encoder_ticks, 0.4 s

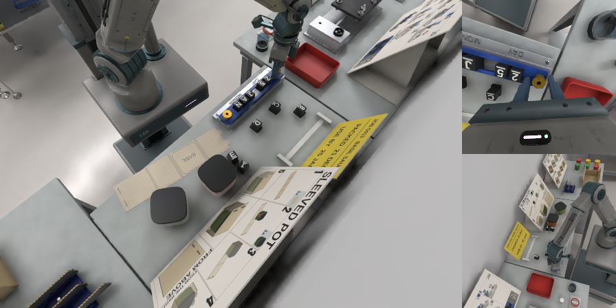R joints -23 27 40 108 -21 53 45, 330 386 50, 0 0 -100, -48 88 0, 37. Torso joints 429. Camera 676 -112 670, -31 27 -91, 65 76 1
1785,2354,2507,3274,1805,2651,2560,37,429

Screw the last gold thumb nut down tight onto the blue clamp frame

1888,2409,2659,3273,1701,2688,2036,37,429
